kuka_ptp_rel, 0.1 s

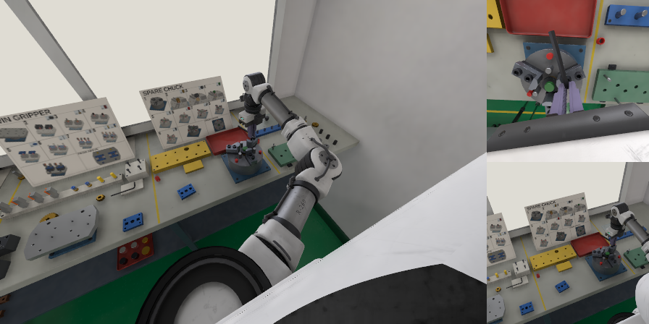R joints 69 85 -74 77 81 -105 -10, 748 -321 1006, 0 0 -100, 27 -96 0, 7. Torso joints 686. Base. Head -26 49. Camera 240 -34 1475, 60 -29 -75, -44 -90 0

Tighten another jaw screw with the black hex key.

PTP_REL {A1 0.14, A2 -0.02, A3 0.06, A4 0.26, A5 -0.06, A6 0.12, A7 -10.58}
GRIP(0.0)
